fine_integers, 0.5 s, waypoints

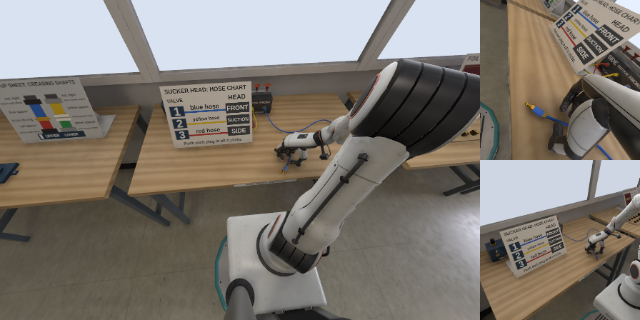R 438 -132 839, -9 8 -99, 63 78 1, 14, tips 24 41 154, 25 92 156, 9 62 105, -14 57 93, -30 56 85. Base. Camera 12 149 1518, 56 -5 -83, -10 -100 0
43835,-13158,83935,-10112,-28569,-705,1426,2425,4148,15427,2465,9204,15646,893,6204,10466,-1385,5746,9302,-3035,5573,8505,0,0,0

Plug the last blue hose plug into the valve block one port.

43180,-12720,84062,-10258,-28597,-748,1360,2435,4158,15427,2410,9163,15694,892,6231,10513,-1388,5677,9380,-3005,5575,8508,1,2,-1
